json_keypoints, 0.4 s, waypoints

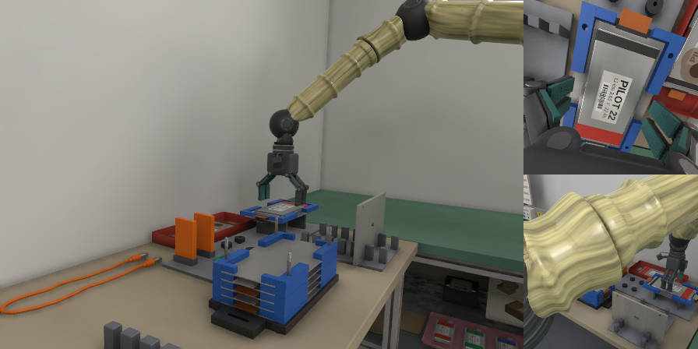R 816 -406 916, -1 0 -100, 96 -29 -1, 112. Base. Camera 596 612 1130, 27 -96 -13, -96 -27 3
{"arm": {"points": [817.2, -406.5, 1036.3, 753.5, -387.0, 916.8, 879.4, -425.7, 915.9]}, "base": [0.0, 0.0, 0.000]}

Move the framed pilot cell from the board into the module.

{"arm": {"points": [816.3, -407.0, 1014.1, 752.7, -387.5, 894.5, 878.6, -426.2, 893.7]}}
